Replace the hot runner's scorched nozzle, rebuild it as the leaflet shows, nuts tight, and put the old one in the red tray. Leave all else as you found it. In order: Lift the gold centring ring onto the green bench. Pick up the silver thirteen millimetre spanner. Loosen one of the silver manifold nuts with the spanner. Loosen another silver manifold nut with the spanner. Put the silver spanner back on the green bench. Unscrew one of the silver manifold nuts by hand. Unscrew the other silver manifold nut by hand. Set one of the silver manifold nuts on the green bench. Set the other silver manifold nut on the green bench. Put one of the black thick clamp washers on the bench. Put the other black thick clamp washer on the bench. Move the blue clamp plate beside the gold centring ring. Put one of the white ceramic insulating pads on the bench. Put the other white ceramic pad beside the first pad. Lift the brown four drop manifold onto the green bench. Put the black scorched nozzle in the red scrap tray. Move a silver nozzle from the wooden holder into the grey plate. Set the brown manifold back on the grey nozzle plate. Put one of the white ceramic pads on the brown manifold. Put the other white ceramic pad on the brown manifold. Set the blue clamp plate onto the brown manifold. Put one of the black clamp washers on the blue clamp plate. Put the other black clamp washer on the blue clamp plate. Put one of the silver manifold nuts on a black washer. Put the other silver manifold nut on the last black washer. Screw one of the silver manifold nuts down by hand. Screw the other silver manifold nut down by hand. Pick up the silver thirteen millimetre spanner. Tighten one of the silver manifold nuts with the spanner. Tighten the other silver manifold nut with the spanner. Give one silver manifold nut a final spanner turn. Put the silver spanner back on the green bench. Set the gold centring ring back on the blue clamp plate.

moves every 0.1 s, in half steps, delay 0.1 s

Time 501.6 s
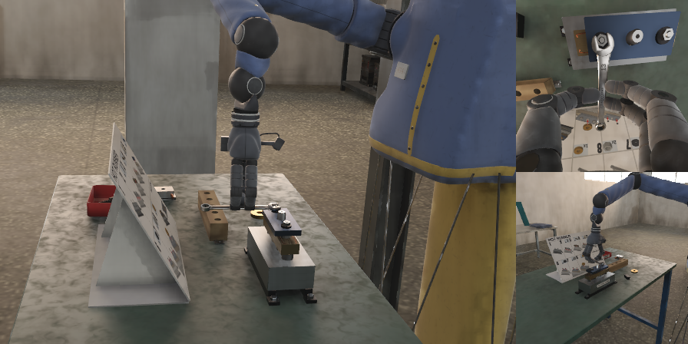C517 R501617574501600492503492400005t500486658i515513661m485514662e478493680

R504498519500528500500e494508512
R506498511500518500500
hold
R506498501
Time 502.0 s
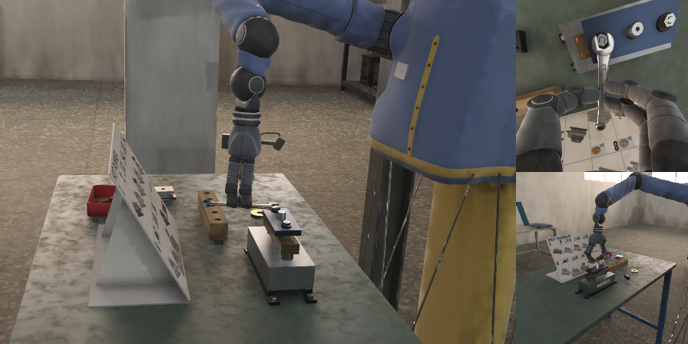C517 R501616577499600491487491401005t500486658i515514661m485514662e477493683

hold
R506496501503502500500
R506496508501512502500
R506498515500524500500
R507498520500530500500
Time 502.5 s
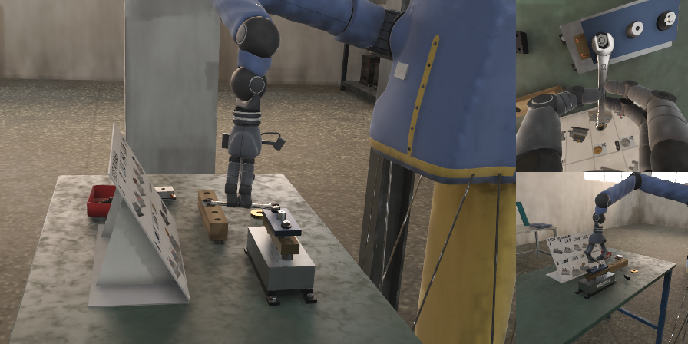C517 R501616577499600492486492401005t500486659i515514661m485514662e477493683

R509498518500530500500
R508498511500518500500
R505498504t500511493i500486491
hold
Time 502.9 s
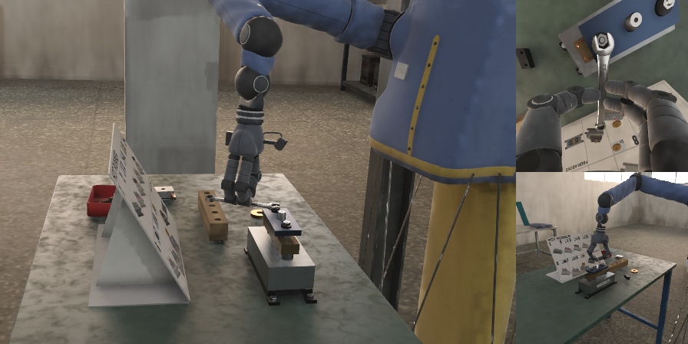C517 R502616581497600492466491406005t500486658i515514661m485514662e475495686

hold
R508498507502512499500
R511498514502524499500e496504508
R512498519500530500500e496506508
